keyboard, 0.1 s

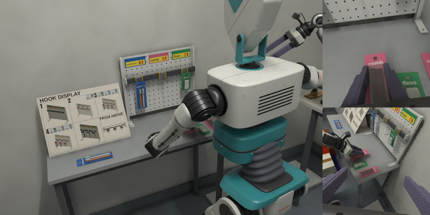R 501 408 1330, -76 63 19, 22 -3 97, 128. L 92 748 1317, -31 66 69, 91 0 42, 34. Base. Camera 804, -3 45 89, 100 6 0

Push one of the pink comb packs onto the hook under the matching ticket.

L> a4 r11 w1 i4 j2 x6
